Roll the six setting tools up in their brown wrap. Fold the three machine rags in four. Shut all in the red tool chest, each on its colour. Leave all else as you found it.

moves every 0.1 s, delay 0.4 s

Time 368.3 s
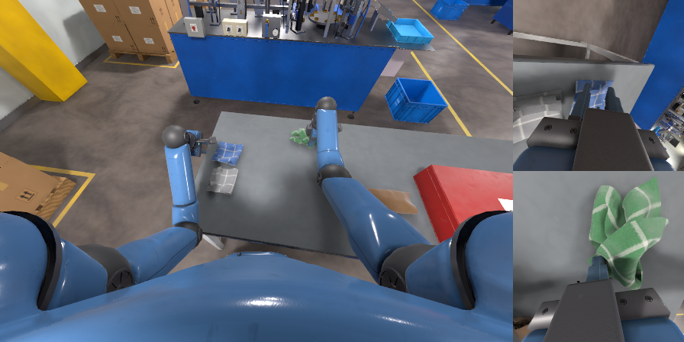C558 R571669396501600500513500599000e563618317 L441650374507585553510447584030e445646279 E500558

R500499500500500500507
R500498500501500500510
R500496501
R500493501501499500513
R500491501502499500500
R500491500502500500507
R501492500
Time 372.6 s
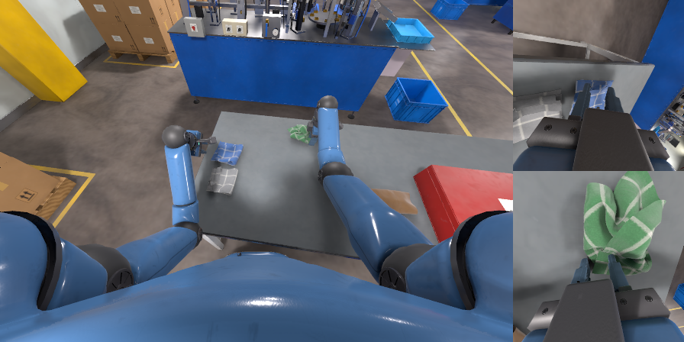C558 R573669402501600509512491599036e563616318 L441650374507585552510447584030e444646278 E500558

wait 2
R500504499500500500496
hold
R500504499499500500500
R500504499499500500506
R500504499499500500490
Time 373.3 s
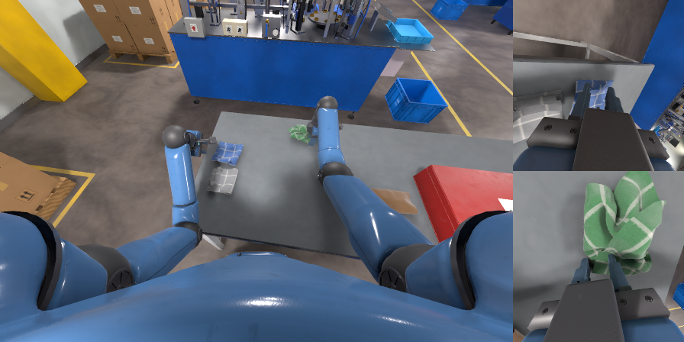C558 R573669403501600510512490599036e564616318 L441650374507585553510447584030e445646279 E500558

hold
R500505499499500500509
hold
hold
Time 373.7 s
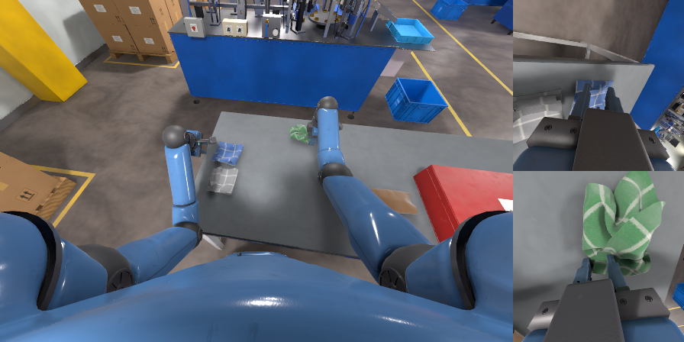C558 R573669402501599510512490599032e563617317 L441650374507585553510447584030e445646278 E500558

hold
R500504499499500500496
hold
R500504498
